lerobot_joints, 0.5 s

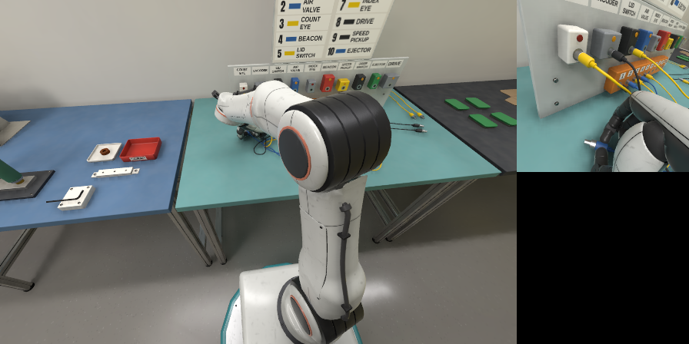R joints -18 15 103 -63 52 103, 712 96 852, 33 18 -93, 49 -87 1, 0, tips 25 50 154, 26 79 157, 10 64 89, -14 61 79, -31 59 72. Torso joints 322. Base. Head -8 49. Camera 19 146 1386, 65 -9 -75, -14 -99 0
{"j1.pos": -17.9, "j2.pos": 14.7, "j3.pos": 103.2, "j4.pos": -63.2, "j5.pos": 52.4, "j6.pos": 103.1, "grip.pos": 0, "thumb_x.pos": 24.9, "thumb_y.pos": 50.2, "thumb_z.pos": 153.9, "index_x.pos": 26.0, "index_y.pos": 79.3, "index_z.pos": 156.5, "middle_x.pos": 9.5, "middle_y.pos": 64.1, "middle_z.pos": 88.9, "ring_x.pos": -14.1, "ring_y.pos": 61.1, "ring_z.pos": 79.4, "little_x.pos": -30.9, "little_y.pos": 59.2, "little_z.pos": 72.5, "t1.pos": 321.8, "forward.pos": 0.0, "left.pos": 0.0, "turn_left.pos": 0.0, "pan.pos": -7.8, "tilt.pos": 48.6}

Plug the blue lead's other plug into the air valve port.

{"j1.pos": -20.5, "j2.pos": 4.9, "j3.pos": 111.3, "j4.pos": -62.8, "j5.pos": 54.9, "j6.pos": 102.2, "grip.pos": 0, "thumb_x.pos": 25.4, "thumb_y.pos": 55.6, "thumb_z.pos": 152.6, "index_x.pos": 27.0, "index_y.pos": 74.2, "index_z.pos": 154.5, "middle_x.pos": 9.5, "middle_y.pos": 64.1, "middle_z.pos": 88.9, "ring_x.pos": -14.3, "ring_y.pos": 61.5, "ring_z.pos": 79.0, "little_x.pos": -30.9, "little_y.pos": 59.2, "little_z.pos": 71.5, "t1.pos": 321.9, "forward.pos": 0.1, "left.pos": 0.0, "turn_left.pos": 0.0, "pan.pos": -7.6, "tilt.pos": 48.6}
